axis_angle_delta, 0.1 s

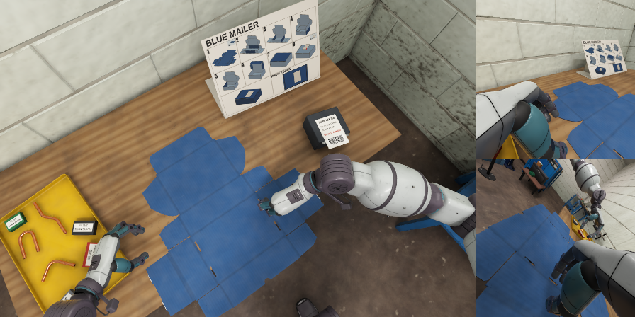R 566 -145 49, 30 3 -95, 4 100 5, 38, tips 21 29 153, 30 87 155, 5 87 155. L 684 277 93, -4 -52 -85, -95 28 -13, 53, tips 21 -22 153, 30 -94 155, 6 -95 155. Base. Camera 483 57 978, 28 -18 -94, -56 -83 0

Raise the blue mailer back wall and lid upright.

right position: -1.2 1.3 0.1; rotation: 0.42 -0.77 -0.48 0.3; gripper: 4.2; thumb: 0.0 -0.4 0.0; index: 0.0 0.3 0.0; middle: 0.0 0.3 0.0
left position: 0.4 0.0 0.4; rotation: -0.36 0.44 0.82 9.1; gripper: 5.8; thumb: 0.0 0.4 0.0; index: 0.0 -0.4 0.0; middle: 0.0 -0.4 0.0
base: 0.0 0.0 0.0
